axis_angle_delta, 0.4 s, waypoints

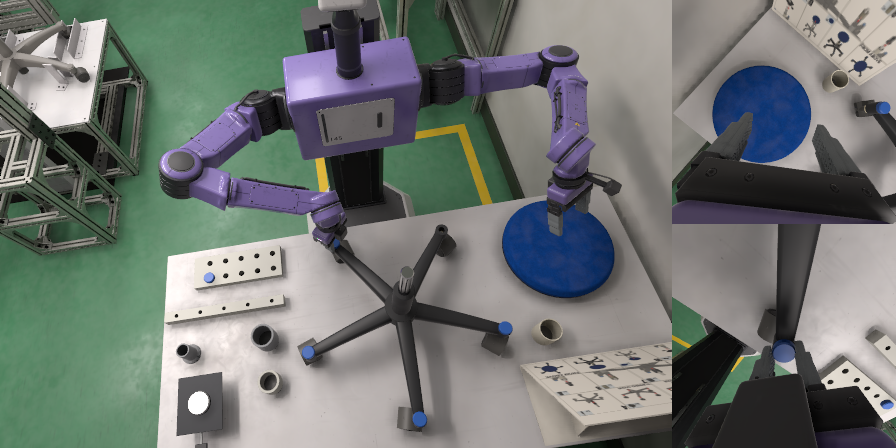R 361 -114 124, 0 0 -100, 77 -64 0, 31. L 458 472 251, 36 21 -91, 50 -86 0, 84. Base. Camera 862 -68 1211, -45 -3 -89, 13 99 -9

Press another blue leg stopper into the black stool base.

right position: 0.0 0.0 -0.2; rotation: 0.29 0.96 -0.04 0.1; gripper: 4.6
left position: 0.0 0.0 0.0
base: 0.0 0.0 0.0
